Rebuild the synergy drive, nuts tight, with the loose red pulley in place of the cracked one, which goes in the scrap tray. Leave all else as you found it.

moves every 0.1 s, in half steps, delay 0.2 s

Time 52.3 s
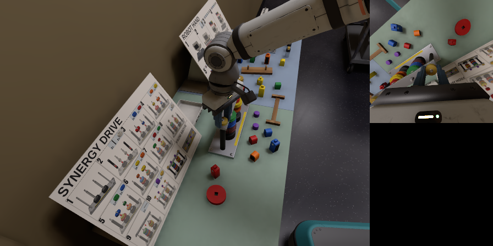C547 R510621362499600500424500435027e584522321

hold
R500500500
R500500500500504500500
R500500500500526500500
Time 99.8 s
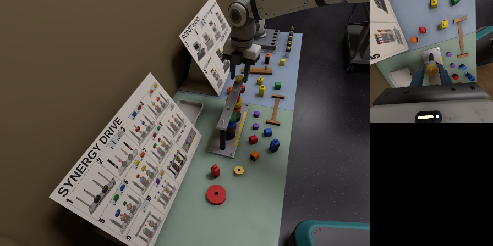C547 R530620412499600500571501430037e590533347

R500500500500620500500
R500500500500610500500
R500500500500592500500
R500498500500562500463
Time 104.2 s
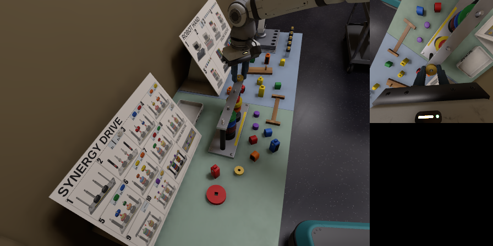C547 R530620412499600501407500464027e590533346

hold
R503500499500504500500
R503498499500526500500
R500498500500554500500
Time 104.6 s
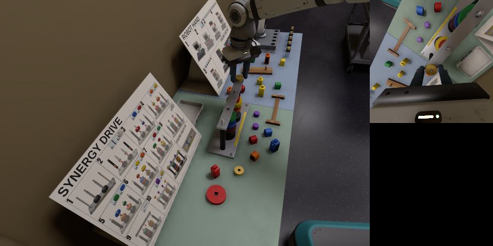C547 R530620412499600501407500464037e590533346

R500500500500586500500
R500502500500608500500
R500500500500618500500
R500498500500622500500
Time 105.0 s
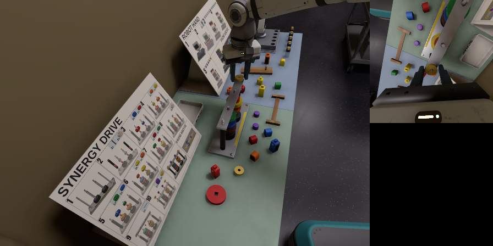C547 R530620412499600500400499506037e590533346

R500500500500622500500
R500500500500622500500
R500498500500620500500
R500498500500620500500
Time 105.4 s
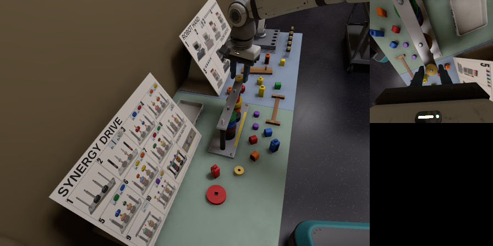C547 R530620412499600500437499578037e590533346

R500500500500622500500
R500500500500622500500
R500500500499622502500
R500500500499620502500
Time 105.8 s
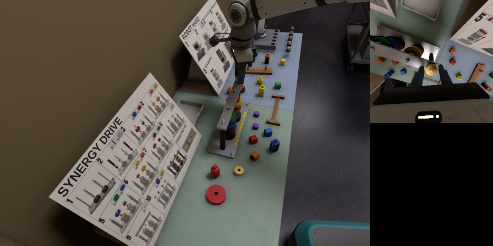C547 R530620412499600501516500599037e590533346

R502500501500620500500
R502500501498622499500
R500500500500622500500
R500498500500622500500
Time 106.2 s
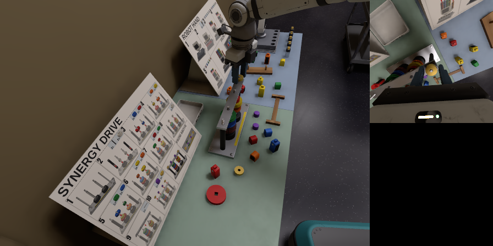C547 R530620412499600501584501555037e590533346

R501498498500620500500
R500500500500620500500
R500500500500622500500
R500500500500622500500
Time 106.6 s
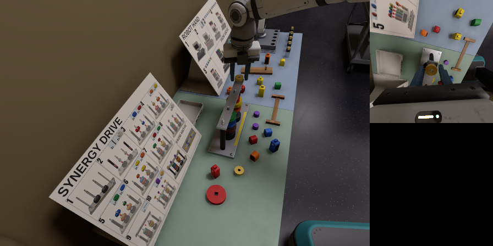C547 R530620412499600501597501474037e590533346

R500500500500622500500
R500500500500620500500
R500500500500620500500
R500498500500618500500
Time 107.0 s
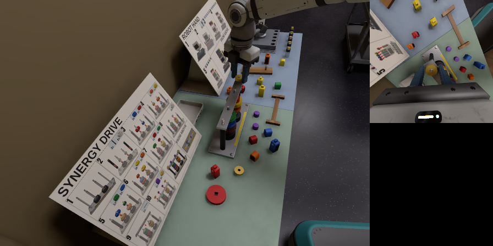C547 R530620412499600501545501411037e590533346

R500498500500602500500
R500498500500580500463
R500500500500546500500
hold
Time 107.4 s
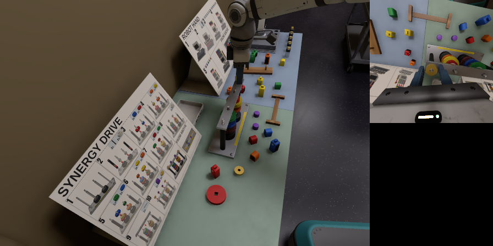C547 R530620412500600500473500404037e590533347

hold
R502500501
hold
R502500501500496500500
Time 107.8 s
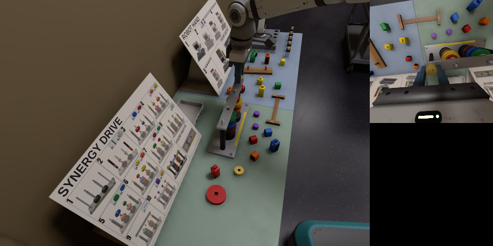C547 R530620412499600500460500408027e590533347

R502500501500474500500
R502500501500444500500
R502500501500412500500
R502498501500392500500
R502498501502380501500
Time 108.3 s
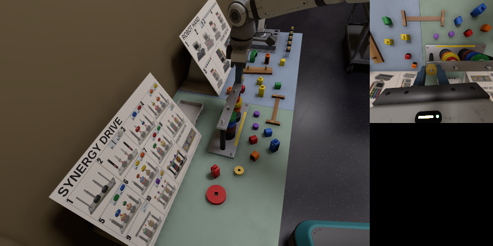C547 R530620412499600500483500401027e590533346

R502498501500378500500
R502498501500376500500
R502498501500376500500
R502498501500378500500
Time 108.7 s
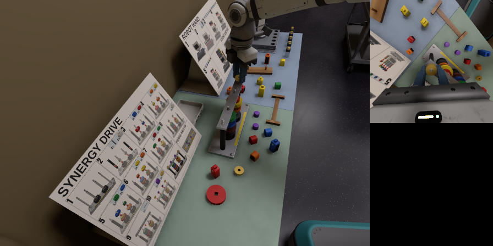C547 R530620412499600500559501419027e590533346

R502498501500378500500
R501498503500378500500
R501498503500378500500
R499496502500378500500
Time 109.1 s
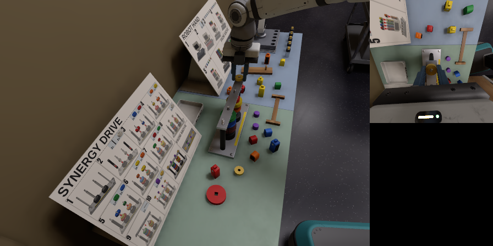C547 R530620411499600501600501491027e590533346

R499496502500378500500
R499496502499378502500
R499496502499380502500
R499496502500380500500
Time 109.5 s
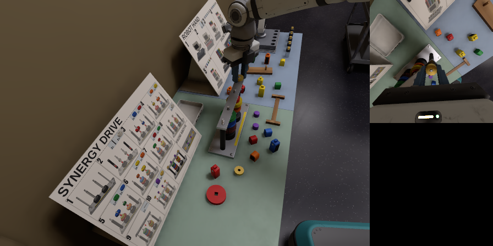C547 R530620412499600501573500568027e590533346

R500496500500378500500
R500496500500378500500
R500496500500378500500
R500496500500378500500
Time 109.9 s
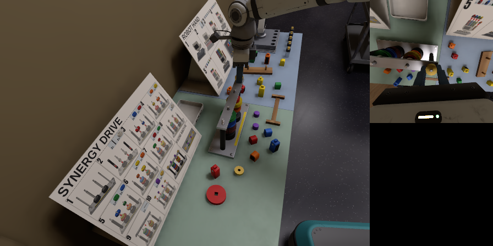C547 R531620412499600500499500600027e590533346

R500496500500378500500
R500494500500378500500
R500494500500382500500
R500496500500398500500
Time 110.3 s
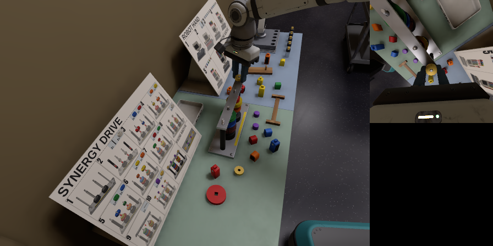C547 R530620412499600500425499566027e590533346

R501500498500422500500
R500500500500456500500
R500498500500482500500
hold
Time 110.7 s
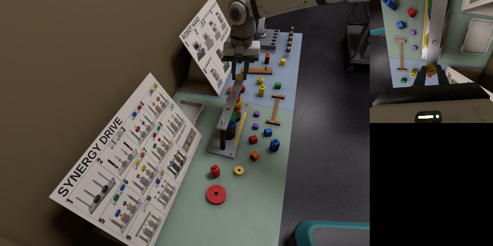C547 R530619412499600500400499508027e590533346

hold
hold
R503482499500502500500
R505466504500508500500
